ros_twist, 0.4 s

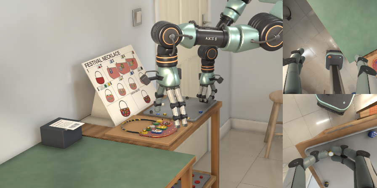R 93 -491 19, 0 0 -100, 92 39 0, 4, tips 0 -12 129, 12 9 130, -12 10 131. L 614 134 243, 0 0 -100, 0 -100 0, 126, tips 0 75 145, 12 -74 147, -12 -74 147. Base. Camera 1195 1283 699, -38 -88 -29, -91 41 -4

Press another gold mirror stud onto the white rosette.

right_twist: {linear: {x: 0.039, y: 0.018, z: 0.057}, angular: {x: 0.00, y: 0.00, z: -0.11}}
right_gripper: {position: 0.001}
right_thumb: {thumb_x: 0.000, thumb_y: 0.000, thumb_z: 0.000}
right_index: {index_x: 0.000, index_y: 0.000, index_z: 0.000}
right_middle: {middle_x: 0.000, middle_y: 0.000, middle_z: 0.000}
left_twist: {linear: {x: 0.000, y: 0.000, z: 0.000}, angular: {x: 0.00, y: 0.00, z: 0.00}}
left_gripper: {position: 0.126}
left_thumb: {thumb_x: 0.000, thumb_y: 0.000, thumb_z: 0.000}
left_index: {index_x: 0.000, index_y: 0.000, index_z: 0.000}
left_middle: {middle_x: 0.000, middle_y: 0.000, middle_z: 0.000}
cmd_vel: {linear: {x: 0.000, y: 0.000}, angular: {z: 0.000}}
